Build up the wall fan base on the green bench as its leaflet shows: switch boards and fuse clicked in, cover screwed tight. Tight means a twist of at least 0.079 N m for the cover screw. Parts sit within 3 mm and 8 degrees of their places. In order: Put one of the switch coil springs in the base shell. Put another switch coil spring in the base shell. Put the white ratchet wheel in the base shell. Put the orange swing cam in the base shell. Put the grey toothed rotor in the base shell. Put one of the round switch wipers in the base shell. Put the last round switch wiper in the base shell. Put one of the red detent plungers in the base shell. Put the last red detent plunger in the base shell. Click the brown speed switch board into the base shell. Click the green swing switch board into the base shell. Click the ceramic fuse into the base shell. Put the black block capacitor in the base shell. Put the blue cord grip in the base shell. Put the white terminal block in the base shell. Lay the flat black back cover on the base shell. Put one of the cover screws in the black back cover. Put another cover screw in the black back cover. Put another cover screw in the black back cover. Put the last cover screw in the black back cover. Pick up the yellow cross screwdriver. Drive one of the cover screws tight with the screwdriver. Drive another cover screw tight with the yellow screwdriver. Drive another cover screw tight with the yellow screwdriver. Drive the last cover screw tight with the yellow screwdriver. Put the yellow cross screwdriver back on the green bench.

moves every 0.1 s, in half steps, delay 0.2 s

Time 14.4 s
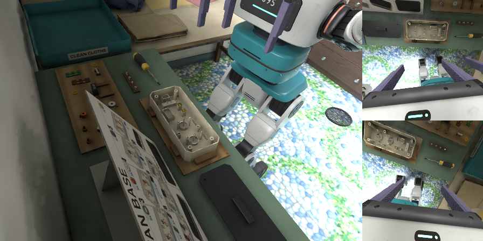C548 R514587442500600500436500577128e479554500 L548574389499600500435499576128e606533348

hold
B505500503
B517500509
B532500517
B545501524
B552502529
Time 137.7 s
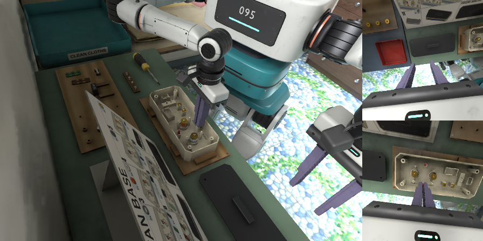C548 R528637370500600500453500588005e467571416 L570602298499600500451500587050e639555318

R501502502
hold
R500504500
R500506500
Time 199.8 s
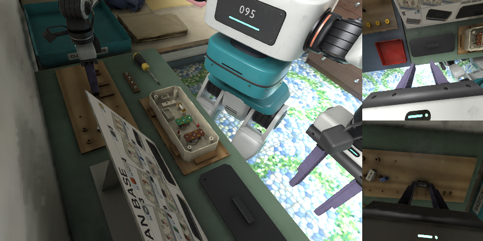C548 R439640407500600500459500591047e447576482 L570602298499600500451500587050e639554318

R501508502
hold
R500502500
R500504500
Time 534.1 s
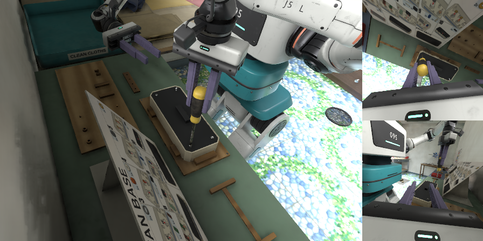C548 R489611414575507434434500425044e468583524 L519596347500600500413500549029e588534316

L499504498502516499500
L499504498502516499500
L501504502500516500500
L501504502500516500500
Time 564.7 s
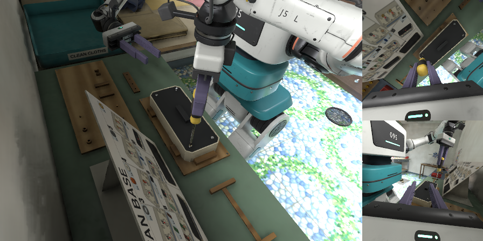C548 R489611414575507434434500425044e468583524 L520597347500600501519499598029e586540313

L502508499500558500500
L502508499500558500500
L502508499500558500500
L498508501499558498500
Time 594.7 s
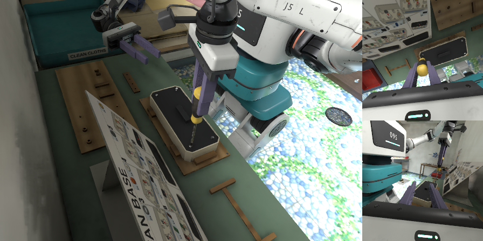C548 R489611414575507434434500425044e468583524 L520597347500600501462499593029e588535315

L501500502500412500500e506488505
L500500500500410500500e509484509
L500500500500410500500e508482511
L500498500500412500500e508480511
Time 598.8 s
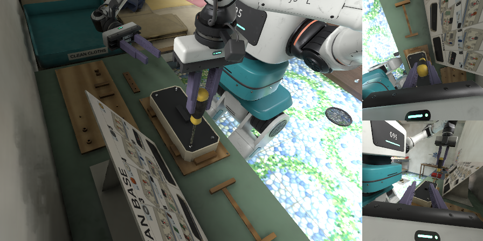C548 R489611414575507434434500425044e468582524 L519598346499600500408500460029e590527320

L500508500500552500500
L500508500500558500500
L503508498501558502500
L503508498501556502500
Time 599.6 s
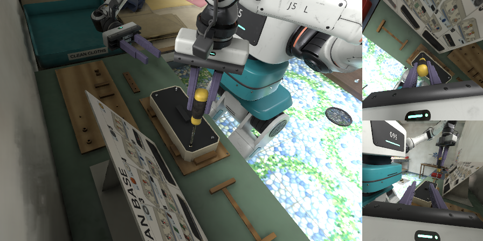C548 R489611414575507434434500425044e468582524 L520598347499600501403499525029e589532317

L499508498502558499500
L500508497502558499500
L502508499500556500500
L502508499500556500500
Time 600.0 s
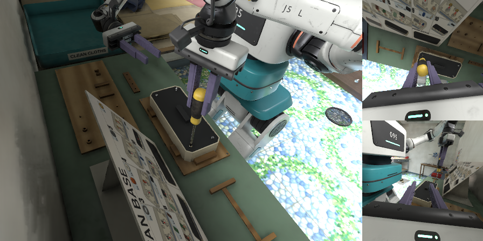C548 R489611414575507434434500425044e468582524 L520598347500600501423500563029e587535315

L502508499500558500500
L502508499500558500500
L502508499500558500500
L502508499500558500500
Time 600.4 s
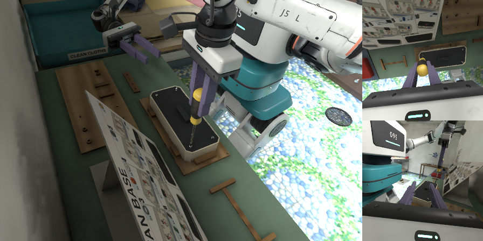C548 R489611414575507434434500425044e468582524 L520598347500600501456499590029e587539313

L498508501499558498500
L498508501499558498500
L502508499500558500500
L500508497502558499500
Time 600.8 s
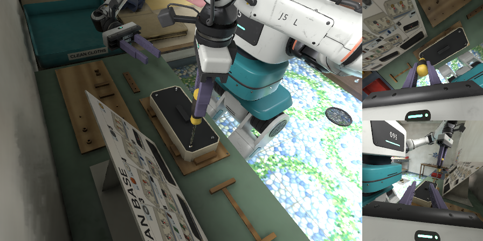C548 R489611414575507434434500425044e468582524 L520598347500600500498500600029e586541312

L500508497502558499500
L502508499500558500500
L500508500500558500500
L502508499500558500500
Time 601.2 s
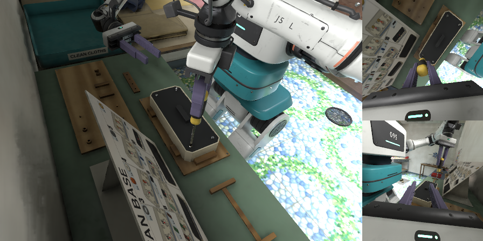C548 R489611414575507434434500425044e468582524 L520598347500600501546499589029e584545311

L502508499500556500500
L502508499500556500500
L498508501499558498500
L498508501499558498500
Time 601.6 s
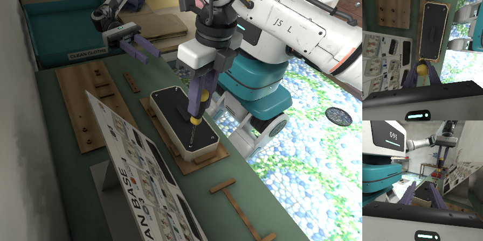C548 R489611414575507434434500425044e468582524 L520598346500600500575500566029e584547310

L502508499500558500500
L503508500500558500500
L502508499500558500500
L500508497502558499500
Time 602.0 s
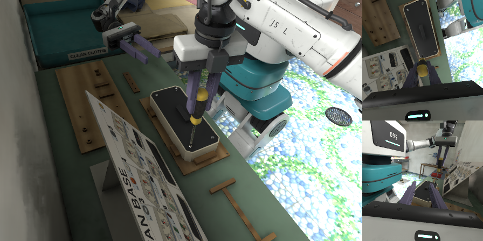C548 R489611414575507434434500425044e468582524 L520598346500600500596500528029e582549310

L500510497502558499500
L500500500500500500500
L500500500
hold
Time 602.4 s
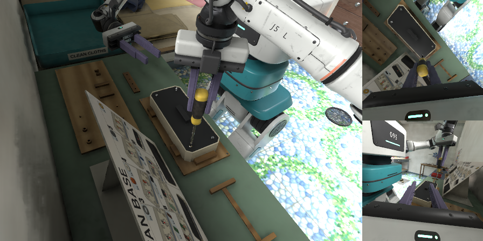C548 R489611414575507434434500425044e468582524 L520598346500600500599500486029e582552309

hold
hold
hold
L500494500e502488503
L500486500e503478505
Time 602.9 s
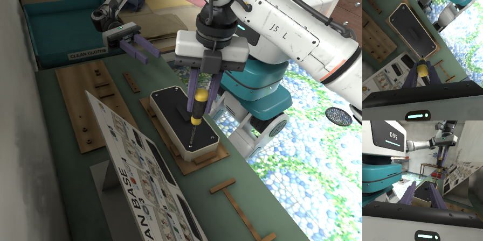C548 R489611414575507434434500425044e468582524 L520598346500600500600500496029e582552309

L500472500e504472509
L499464506e500472510
L497468524
L492478545
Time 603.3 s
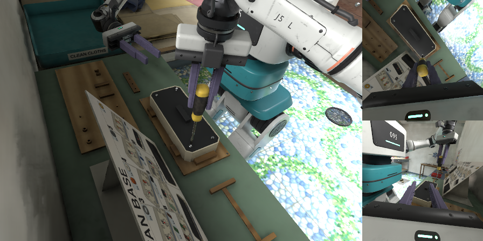C548 R489611414575507434434501425044e468582524 L520594346500600500600500497029e582548310

L488488560
L486494571
L486498578e456476528
L485498584e453474533
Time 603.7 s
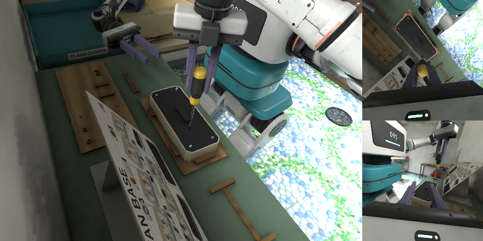C548 R489611414575507434434500425044e468582524 L518589357500600499600500496029e577543314

L484498585e449476538
L482500586e448480541
L481502584502500499500e449480546
L483500583
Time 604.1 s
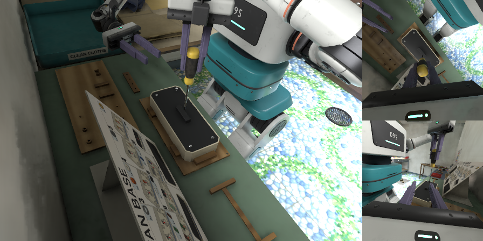C548 R489611414575507434434500425044e468582524 L515589375500600499600500496029e566538321

L486498581
L488498577
L488500570
L487504558503500500500e472488540
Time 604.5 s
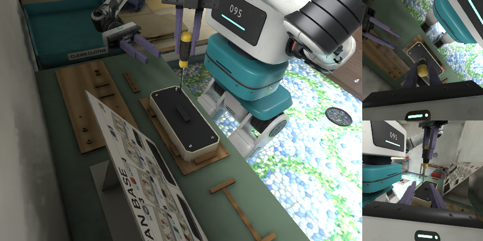C548 R489611414575507434434500425044e468583524 L511589393501600499600499496029e555534332

L492514540
L497524524
L498524511
L500516503
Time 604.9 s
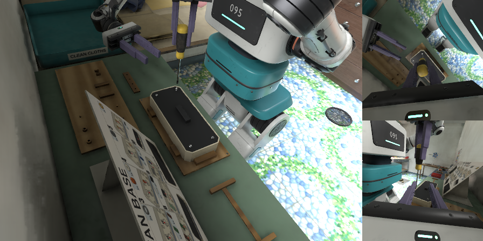C548 R489611414575507434434500425044e468582524 L509592405501600500600499496029e547532341

L500508500
hold
hold
hold
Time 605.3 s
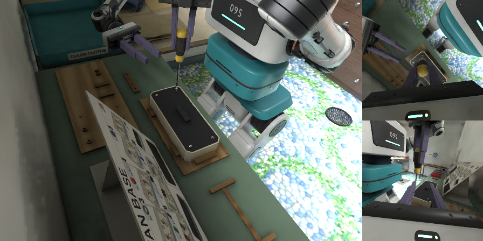C548 R489611414575507434434500425044e468582524 L509595405501600501600499496029e547533341

L500500497
L499500496
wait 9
L502498499
hold
L500498500
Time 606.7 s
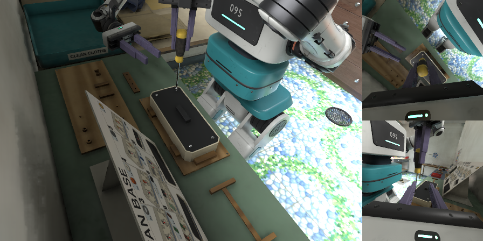C548 R489611414575507434434500425044e468582524 L509595405501600500600499496029e547533341

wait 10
L500502500
hold
L500504500
hold
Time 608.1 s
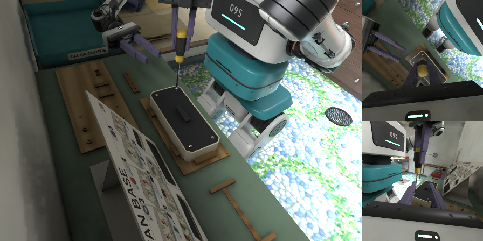C548 R489611414575507434434500425044e468582524 L509595405501600500600499496029e547533340

L500504500
hold
L500502500
L500502500
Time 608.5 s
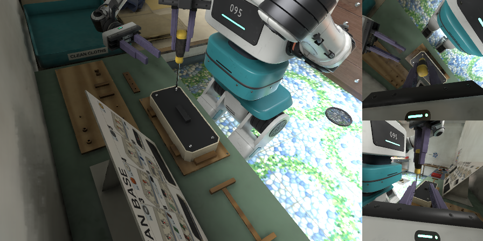C548 R489611414575507434434500425044e468582524 L509595405501600500600499496029e547534340

L500504500
L500504500
hold
L500502500
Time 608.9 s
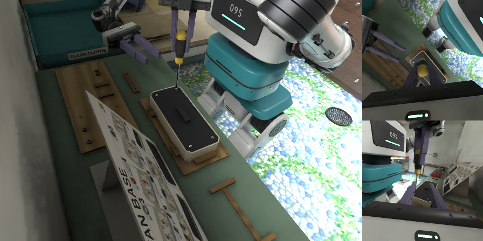C548 R489611414575507434434500425044e468582524 L509596405501600500600499496029e547534340

L500504500
L500504500
hold
L500500500
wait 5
L500502500
hold
L500504500
hold
hold
L499504498
hold
hold
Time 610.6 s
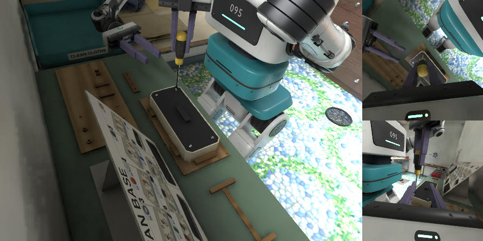C548 R489611414575507434434500425044e468582524 L509596405501600500600499496029e547534340

L500502500
hold
L500504500
hold
hold
L501504502
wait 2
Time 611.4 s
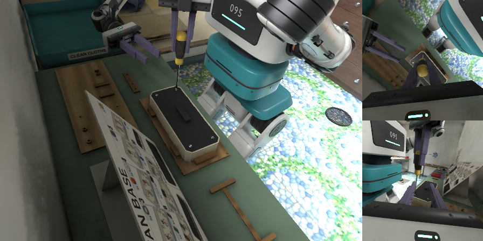C548 R489611414575507434434500425044e468582524 L509596405501600501600499496029e547534340

L500502500
hold
L500504500
hold
L499504498
L497504500
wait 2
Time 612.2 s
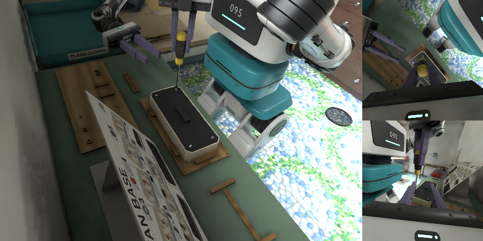C548 R489611414575507434434500425044e468582524 L509596405501600500600500496029e547534340

L500502500
hold
L500504500
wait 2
L502502499
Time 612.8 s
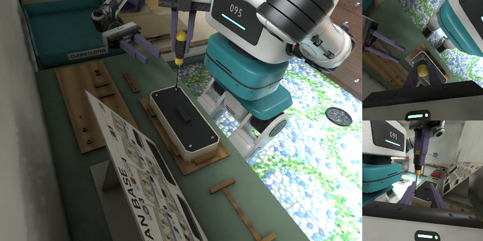C548 R489611414575507434434500425044e468582524 L509596405501600500600499496029e546534340

hold
L502504499
L500504500
hold
hold
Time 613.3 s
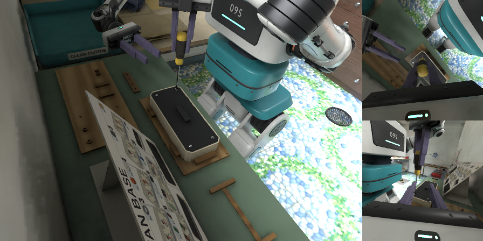C548 R489611414575507434434500425044e468582524 L509596405500600501600500496029e547534340

L500502500
hold
L500504500
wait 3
L500498500
L500496500
hold
L498494504497500500500
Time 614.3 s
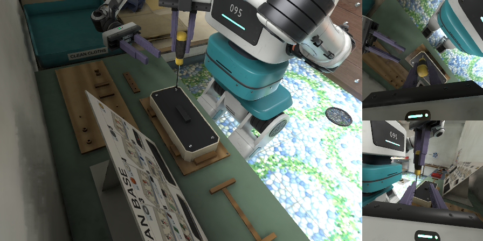C548 R489611414575507434434500425044e468582524 L509596405501600500600499496029e547534340

hold
L500498503
hold
hold
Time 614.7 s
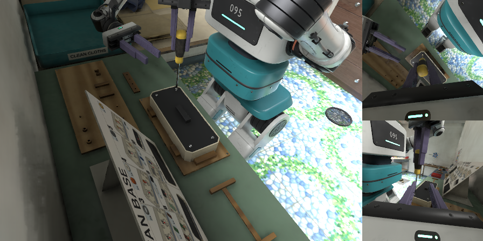C548 R489611414575507434434500425044e468582524 L509596405501600499600499496029e546534341

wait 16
L500498500
L500496500
L500494500
L500494500
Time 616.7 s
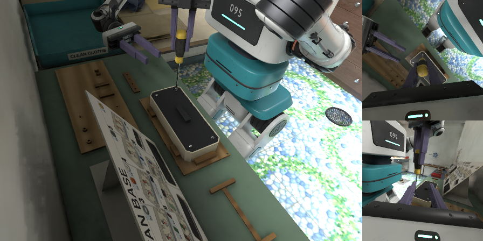C548 R489611414575507434434500425044e468582524 L509595405501600499600499496029e546534341

L500494500
hold
hold
hold
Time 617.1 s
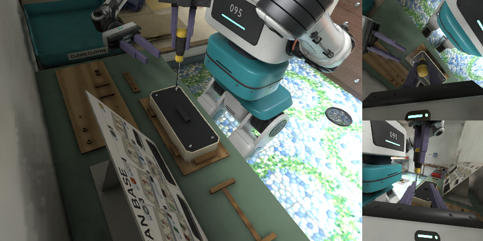C548 R489611414575507434434500425044e468582524 L509594405501600499600499496029e546533341

L500500500500480500500
L500500500500446500500
L500500500500424500500e516474506
L500500500500418500500e520470508
L500498500500418500500e519472509
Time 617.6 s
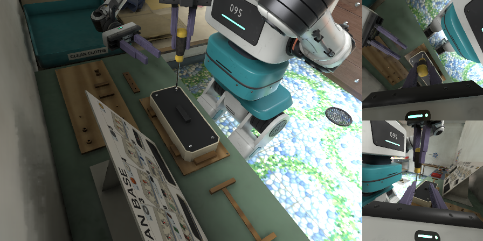C548 R489611414575507434434500425044e468582524 L509594405501600499599499516029e547532342

L500500500500416500500e517474510
L500500500500416500500e517474510
L500500500500418500500e516472513
L500498500500418500500e518472515
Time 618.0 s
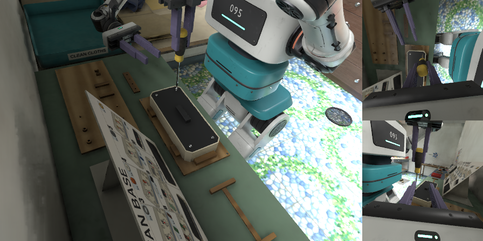C548 R489611414575507434434500425044e468582524 L509594405501600500570499571029e551526344

L501500502500416500500e519474516
L501500502500416500500e520474518
L500498500500418500500e519472521
L500498500500418500500e519472521
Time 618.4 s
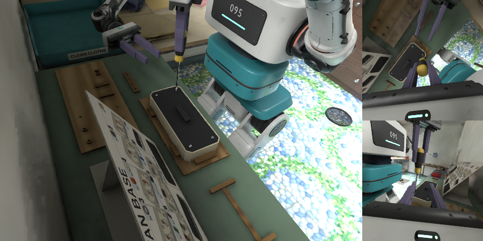C548 R489611414575507434434500425044e468582524 L509594406501600501514499599029e555519347

L498498501500416500500e521474522
L500500500500416500500e521474522
L499500498500416500500e511486512
L499500498500418500500e505496504
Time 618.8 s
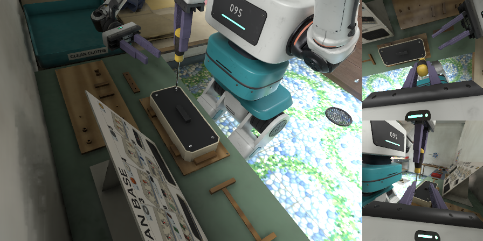C548 R489611414575507434434500425044e468582524 L508594406501600501452500588029e559513352

L500500500500418500500e503498500
L500498503498416501500e502500499
L500498503498416501500e505496504
L500500500500436500500e509490509
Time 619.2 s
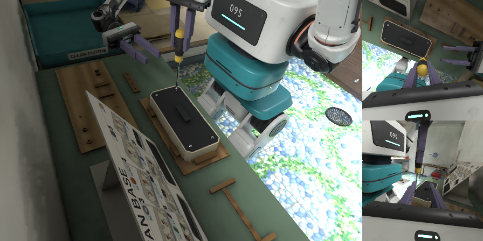C548 R489611414575507434434501425044e468582524 L508594406500600501409500541029e561511354

L500500500500470500500
hold
L500500500
L500498500500500500500
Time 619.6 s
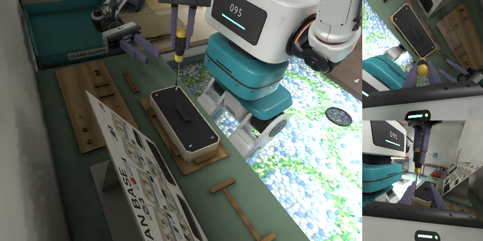C548 R489611414575507434433500425044e468582524 L508594406500600500400500497029e562510355

hold
L500500500
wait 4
L502500499
hold
hold
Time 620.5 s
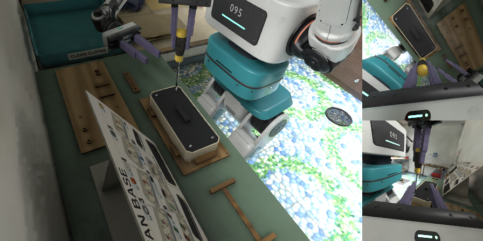C548 R489611414575507434434500425044e468582524 L508594406500600500400500497029e562510355

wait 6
L500502500
L500504500
L500506500
L500506500
L500506500
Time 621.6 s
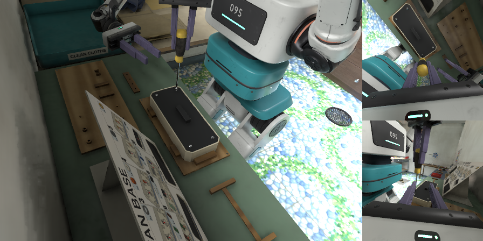C548 R489611414575507434434500425044e468582524 L508595406500600500400500497029e562510355

L500504500
L500504500
L500506500
L500506500
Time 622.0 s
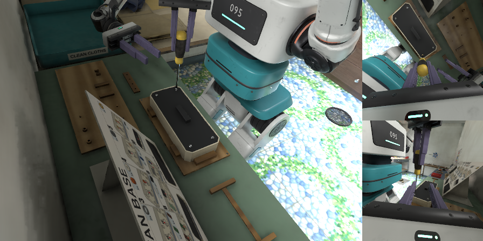C548 R489611414575507434434500425044e468582524 L508596406500600500400500497029e562510355

L500506500
hold
L500500500
hold
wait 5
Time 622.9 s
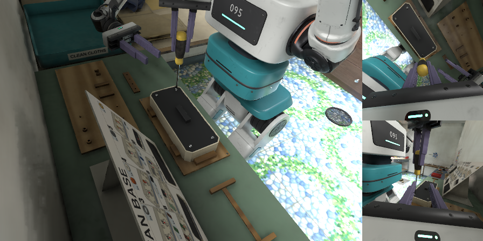C548 R489611414575507434434500425044e468582524 L508596406500600500400500497029e561510355

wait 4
L500502500
hold
L500504500
L500504500500504500500
L500504500500510500500
L500504500500514500500
L500504500500516500500
L500502500500516500500
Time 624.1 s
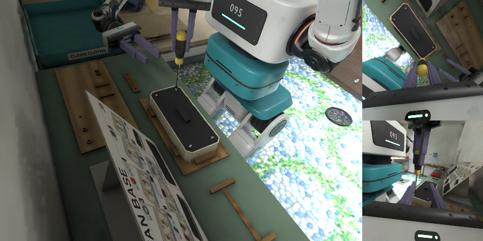C548 R489611414575507434434500425044e468582524 L508596406500600500400500502029e561511355

L500502500500516500500
L500504500500516500500
L500504500500516500500
L500502500500516500500
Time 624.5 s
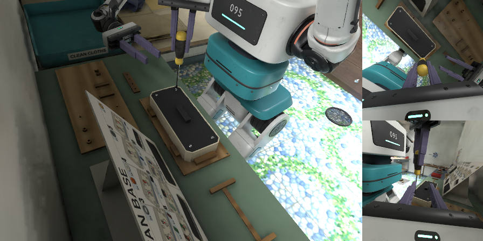C548 R489611414575507434434500425044e468582524 L508596406500600500401500514029e560512353

L500502500500516500500
L500502500500516500500
L500504500500516500500
L500504500500516500500
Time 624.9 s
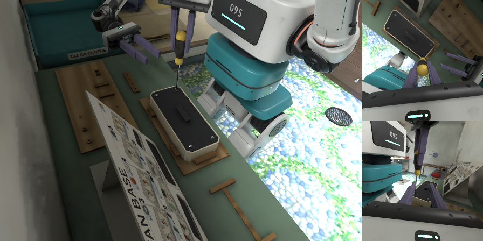C548 R489611414575507434434500425044e468582524 L508596406500600500404500527029e559514352

L500504500500516500500
L500502500500516500500
L499502498502516499500
L499504498502516499500
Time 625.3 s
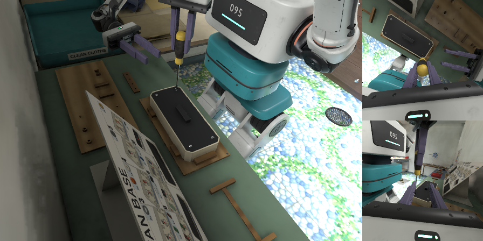C548 R489611414575507434434500425044e468582524 L508597406500600500408500539029e558515351

L500504500500516500500
L500502500500516500500
L500502500500516500500
L500504500500516500500
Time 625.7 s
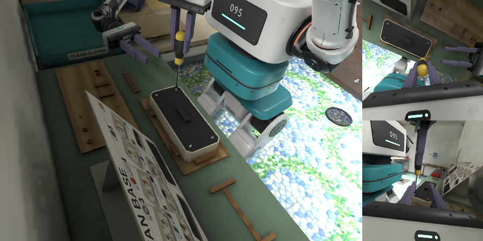C548 R489611414575507434434500425044e468582524 L508597406500600500412500548029e557516349

L500504500500516500500
L500502500500516500500
L500502500500516500500
L500504500500516500500
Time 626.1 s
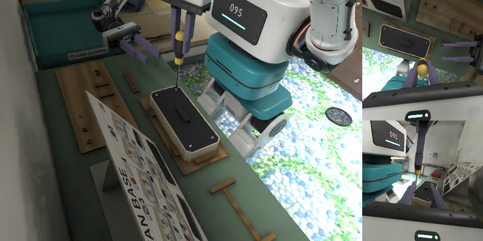C548 R489611414575507434434500425044e468582524 L508596406500600500419500559029e556518349

L500504500500516500500
L500502500500516500500
L500502500500516500500
L500504500500516500500
